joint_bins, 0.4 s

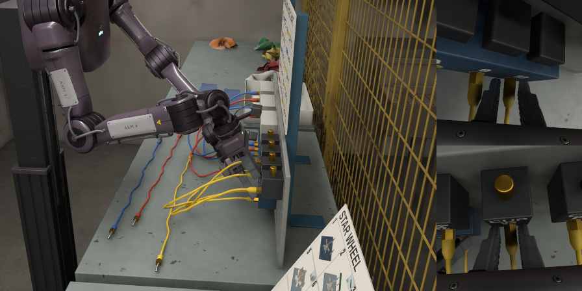R joints 11 8 16 99 -50 -74 38, 587 -303 201, 54 -1 -84, -1 -100 0, 20. L joints 42 -8 -72 47 -12 -31 98, 587 -196 72, 53 -43 -73, -1 -87 50, 20. Torso joints 926. Base. Camera 543 -1402 771, -4 91 -42, 100 5 2

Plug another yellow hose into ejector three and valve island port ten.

131 106 146 148 110 101 131 47 121 152 120 181 128 95 141 47 128 128 128 128
